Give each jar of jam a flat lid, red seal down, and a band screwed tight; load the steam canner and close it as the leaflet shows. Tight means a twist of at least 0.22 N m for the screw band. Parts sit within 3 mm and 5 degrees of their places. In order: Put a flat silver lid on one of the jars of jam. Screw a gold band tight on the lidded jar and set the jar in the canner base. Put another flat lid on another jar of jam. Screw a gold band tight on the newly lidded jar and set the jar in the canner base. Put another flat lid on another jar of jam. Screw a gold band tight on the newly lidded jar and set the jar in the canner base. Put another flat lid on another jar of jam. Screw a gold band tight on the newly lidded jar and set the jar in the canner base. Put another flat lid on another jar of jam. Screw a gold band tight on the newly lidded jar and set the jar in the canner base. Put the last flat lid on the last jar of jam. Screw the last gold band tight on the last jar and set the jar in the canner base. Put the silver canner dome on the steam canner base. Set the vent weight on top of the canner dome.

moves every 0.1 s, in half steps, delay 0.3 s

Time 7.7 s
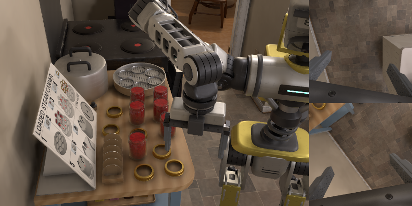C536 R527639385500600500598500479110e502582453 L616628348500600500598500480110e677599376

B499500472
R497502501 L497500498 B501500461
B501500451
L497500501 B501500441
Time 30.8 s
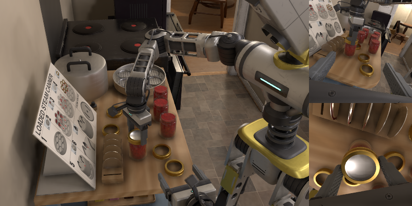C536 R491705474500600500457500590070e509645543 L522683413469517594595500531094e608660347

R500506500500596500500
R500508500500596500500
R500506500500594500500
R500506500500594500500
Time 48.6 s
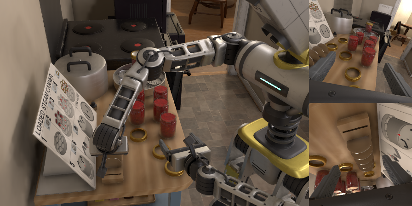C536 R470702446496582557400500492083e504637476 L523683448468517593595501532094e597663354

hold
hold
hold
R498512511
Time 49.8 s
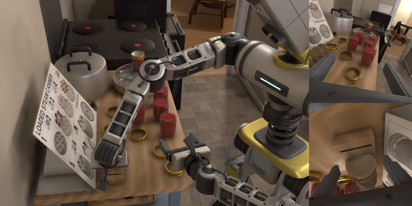C536 R469716451495582557400500492083e503643478 L523683448468517593595501532094e597663354

hold
hold
R500498500500500500477
hold
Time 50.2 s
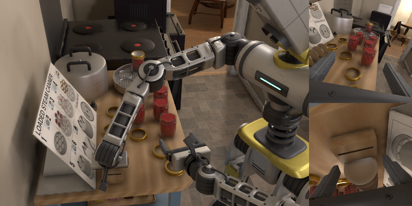C536 R470719453495582557400500492083e503644479 L523683448468517593595501532094e597663354

hold
hold
hold
R500500500500500500495
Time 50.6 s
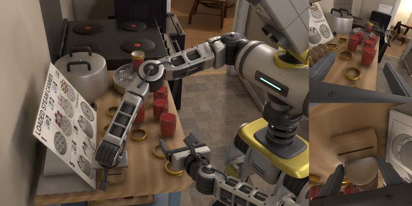C536 R470718453495582557400500492063e503644479 L523683448468517593595501532094e597663354

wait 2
R500480500
R502454501
R502420508497500501500
R504400521494500499500
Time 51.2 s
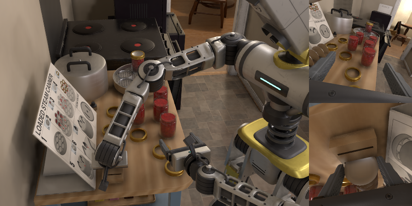C536 R470717453495582557400500492063e503643480 L523683448468517593595501532094e597663354

R507398539476500497500
R511410558456500494500
R516438580446502493500e503448687
R522466594443502493500
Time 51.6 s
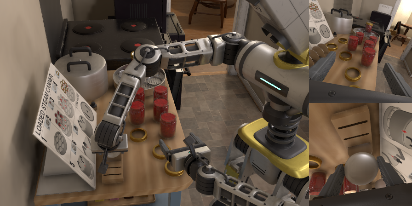C536 R470698457495586551400499491063e499630494 L523683448469517593595501532094e597663354

R526488600441500492500
R526498603440500491500
R527502606439500493500
R526500607439500493500
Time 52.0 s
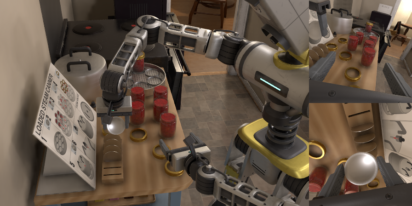C536 R475689475498599512400499491063e504625535 L523683448469517593595501532094e597663353

R525496609439500493500
R526494614436500494500
R528498616436500494500
R528508616436500494500e604536540
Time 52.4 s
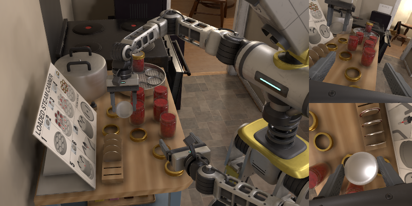C536 R480689498503594467400500491063e530634567 L523683448469517593595501532094e597663353

R524520602445500494500
R516534580458500496500
R511540558476498497500
R508536537488498500500
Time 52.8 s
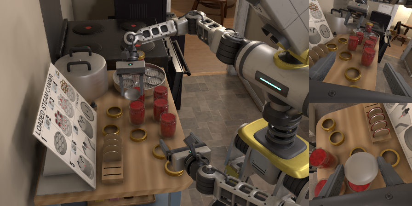C536 R486690522506569428400500492063e553641577 L523683448468517593595501532094e597663354

R506526520
R503518511500500500500
R501512506
hold
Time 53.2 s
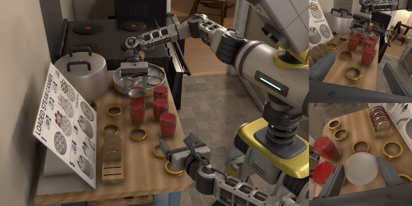C536 R488697531507560420400500491063e553642577 L523683448468517593595501532094e597663354

hold
hold
R500502481
R502506462
R504508455
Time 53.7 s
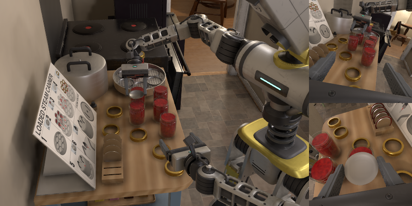C536 R488699531507560420400500491063e553643577 L523683448468517593595501532094e597663354

R504508463e498506499
R501508475
R500508488
R500506496
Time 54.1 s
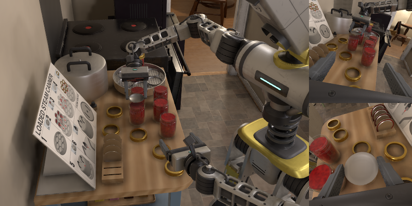C536 R489700524507560421400500491063e552643576 L523683448468517593595501532094e597663354

hold
hold
R500502500500500500514
R500502500500500500513
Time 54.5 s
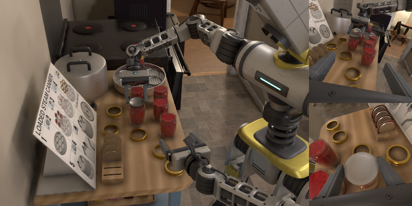C536 R489701522507560420400500491063e552643576 L523683448469517593595501532094e597663354

hold
hold
R500490504
R498474515
R490462513503500499512
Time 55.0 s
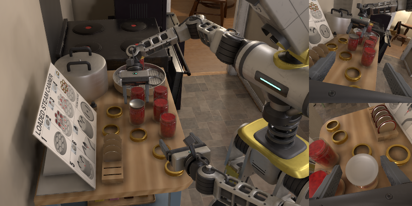C536 R489701522507560420400500491076e552643576 L523683448468517593595501532094e597663354

R477458500507502500500
R461468479518504497500
R451486461536508494500
R447504453554512493500
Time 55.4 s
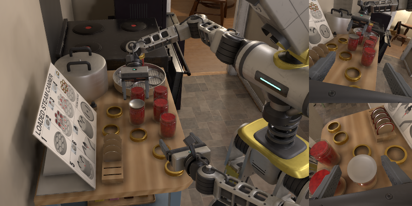C536 R487696524507561421400501492088e552642576 L523683448468517593595501532094e597663354

R448518454562516494500
R451534461568520497500
R454550467568522500500
R461558476563520501500
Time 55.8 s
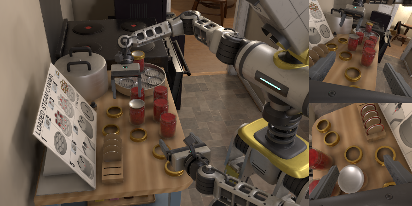C536 R477694516506582443400506499088e538635572 L523683448468517593595501532094e597663354

R468562483553518502500
R478556489537512504500
R487546494521506504500e464498464
R492530498509504501500e478498479
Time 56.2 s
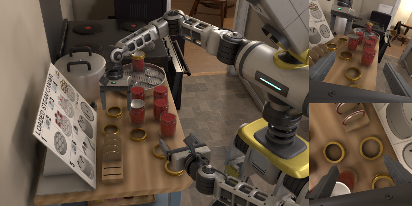C536 R468704509502599486401504516088e521633559 L523683448468517593595501532094e597663354

R496520495e487498487
R498510496
hold
hold
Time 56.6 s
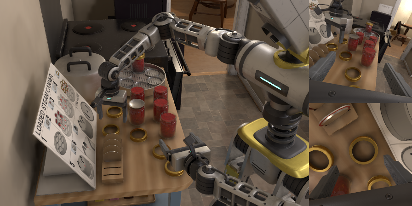C536 R465713508500600500402500522088e515633553 L523683448468517593595501532094e597663354

hold
R498514499
R494530499
R492540498
R491540495
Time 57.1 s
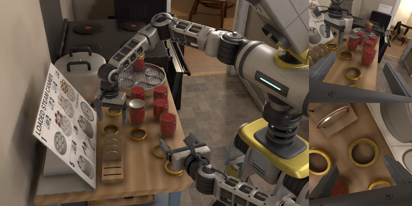C536 R465714508500600500402500522088e515633553 L523683448468517593595501532094e597663354

R493536496
R495528497
R496518500
R497512498
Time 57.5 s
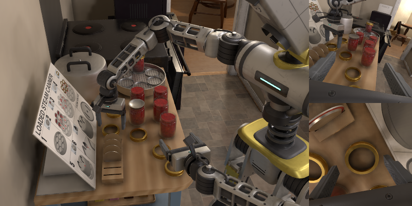C536 R464722507500600500402500521088e512635549 L523683448468517593595501532094e597663354

R498506499
hold
hold
R500500500502500501470
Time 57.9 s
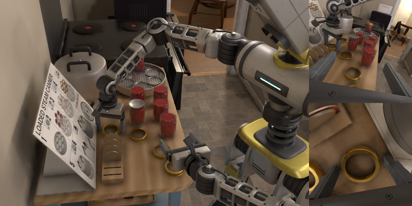C536 R463726507500600500402500521088e511636548 L523683448468517593595501532094e597663354

hold
R500500500500500500500
hold
hold
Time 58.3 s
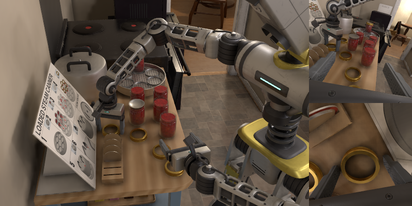C536 R463726507500600500402500522070e511636548 L523683448468517593595501532094e597663354

hold
R500480500
R500458500500496500500
R498432499499476502500
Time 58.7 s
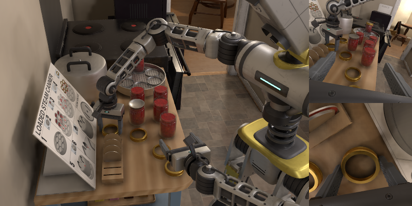C536 R463726507500600500402500522070e511636548 L523683448468517593595501532094e597663354

R501418498499450502500
R502420501498424503500
R505434503500406504500
R512446507501398506500
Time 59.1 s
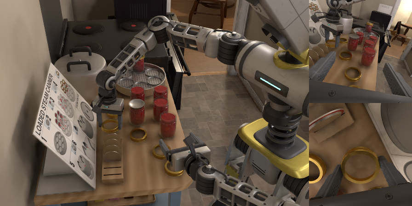C536 R463716507499600499400499510070e514633552 L523683448469517593595501532094e597663354

R519456511501398506500
R528466519500398507500
R538472526502396508500
R549480530504398509500
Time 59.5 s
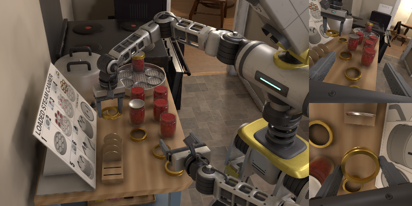C536 R465702508496600498417495444070e519632558 L523683448469517593595501532094e597663354

R556486534505400508500
R556492534505408508500e564518541 Le500500500
R555496533505418508500
R549500530505428508500
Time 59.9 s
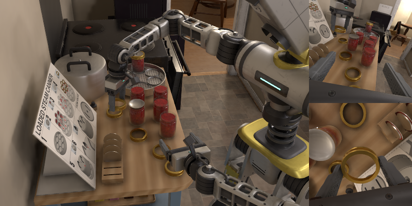C536 R474696513492600495478493403070e531633567 L523683448469517593595501532094e597663354

R545504530506438506500
R535506524504452505500
R524508515503466502500
R514510508502480501500
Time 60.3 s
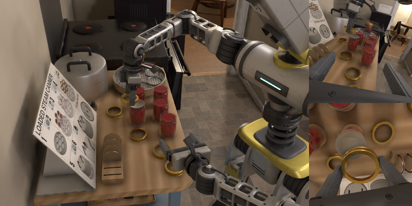C536 R485696520489599493536498407070e544637574 L523683448469517593595501532094e597663354

R507510504500490500500
hold
R501502503
hold
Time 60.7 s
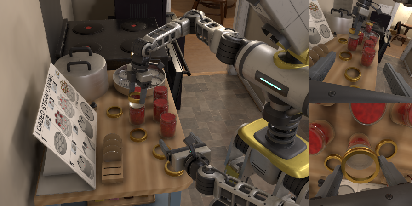C536 R490697523489599493556500417070e549638576 L523683448469517593595501532094e597663354

hold
hold
R498512499
R497522501e498508499
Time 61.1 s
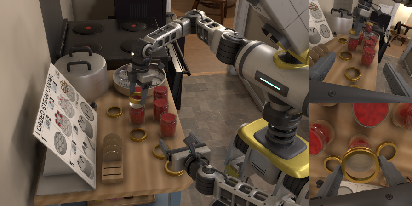C536 R490698524489599493556500417070e549638576 L523683448468517593595501532094e597663354

R499522502e498504499
R500514500e498502499
R498508496
R493504496502500501500
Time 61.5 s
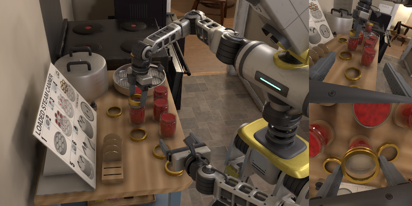C536 R489701524490599493556500417070e548638576 L523683448468517593595501532094e597663354

R493502496504500498500
R497502498504500493500
R497502498505500491500
R498504499508500491500
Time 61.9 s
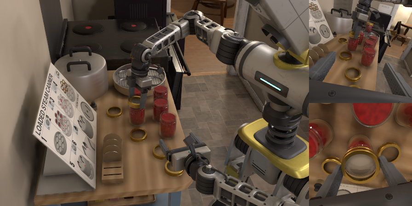C536 R489703523490599494556500417070e546638575 L523683448468517593595501532094e597663353

R502504501508500491500
R502506501505500491500
R502506501503500495500
R502506501
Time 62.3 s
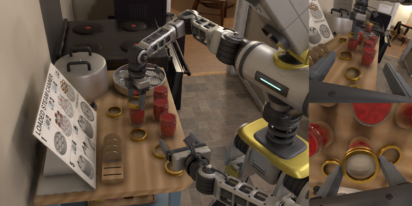C536 R489703523497600499556501417070e541637573 L523683448468517593595501532094e597663353

hold
R500502500
hold
hold
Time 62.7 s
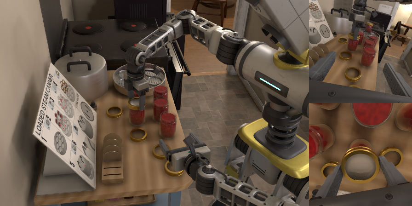C536 R489704523500600500556500417070e540636572 L523683448468517593595501532094e597663353

R500500500500504500500
R500502500500524500500
R500504500500546500500
R500506500500570500500
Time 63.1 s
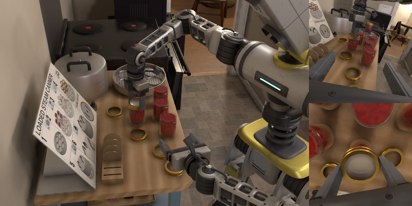C536 R489705523500600500555500417070e540636572 L523683448468517593595501532094e597663353

R500508500500586500500
R501506498500594500500
R501506498500594500500
R501506498500594500500
